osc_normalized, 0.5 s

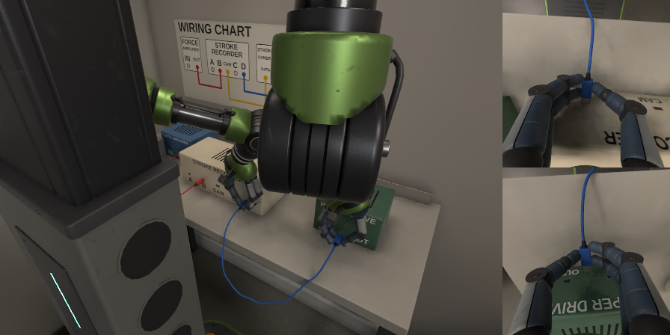R 292 -203 54, 1 5 -100, -5 100 5, 10, tips 0 -15 144, 12 12 146, -12 12 146. L 278 56 53, 0 -5 -100, 3 100 -5, 10, tips 0 15 144, 12 -12 146, -12 -12 145. Base. Camera -239 -347 561, 69 50 -52, 58 -82 -2

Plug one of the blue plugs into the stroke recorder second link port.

[-0.002, 0.000, 0.001, 0.000, 0.000, 0.000, 1.00, 0.000, 0.000, 0.000, 0.000, 0.000, 0.000, 0.000, 0.000, 0.000, 0.032, 0.002, -0.001, 0.000, 0.000, 0.000, 1.00, 0.000, 0.000, 0.000, 0.000, 0.000, 0.000, 0.000, 0.000, 0.000, 0.000, 0.000, 0.000]
